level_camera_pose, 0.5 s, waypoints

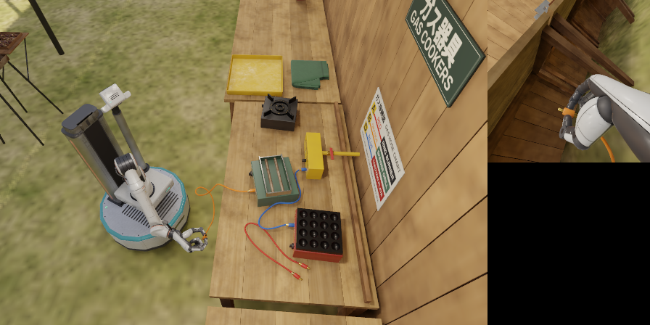R -241 1627 710, 95 5 32, 30 19 -93, 2, tips 25 49 154, 27 81 156, 9 64 89, -15 61 79, -31 59 73. Base. Camera 2212, -2 80 60, 100 2 0
R440907427595505532530519407002t500500500i500500500m500500500r500500500l500500500 B500500500

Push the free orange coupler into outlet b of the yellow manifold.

R440898428593507535535500406000t503517493i502485492r500500499l501500500
